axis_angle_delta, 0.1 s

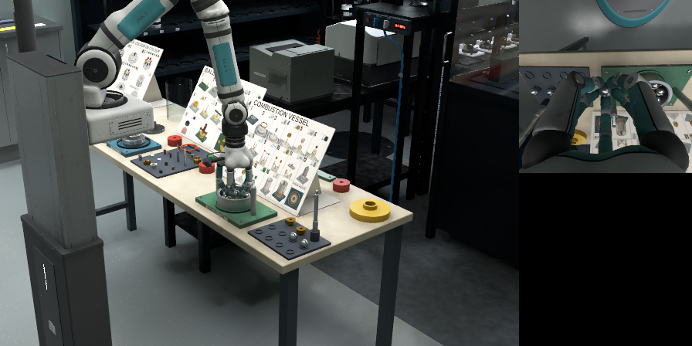R 370 -210 974, 0 -1 -100, 83 55 -1, 19, tips 0 -18 146, 16 -6 146, 11 14 146, -11 15 146, -17 -6 146. Base. Camera -778 -1733 1855, 58 71 -40, 78 -63 1

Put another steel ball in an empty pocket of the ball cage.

position: 1.9 5.0 -0.5; rotation: 0.06 -0.04 -1.00 6.0; gripper: 0.4; thumb: 0.0 1.1 -0.6; index: -1.4 0.5 -0.8; middle: -1.0 -1.3 -0.9; ring: 1.0 -1.5 -1.0; little: 1.6 0.6 -0.9
base: 0.0 0.0 0.0
